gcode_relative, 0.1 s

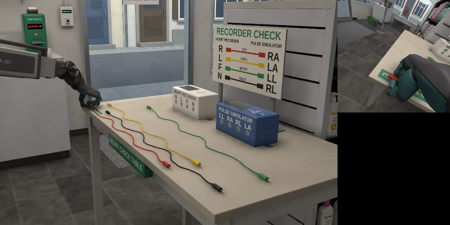R 583 396 838, 0 26 -97, 100 2 0, 2, tips 17 33 104, 18 63 105, 7 36 87, -9 31 78, -18 32 70. Base. Camera 173 -1234 1270, 43 86 -27, 89 -45 0

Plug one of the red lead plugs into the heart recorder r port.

G91 G1 X0.0 Y0.0 Z0.0 A0.0 B0.0 C0.0 S0.0
M100 (index) 1.1 -2.2 -0.4
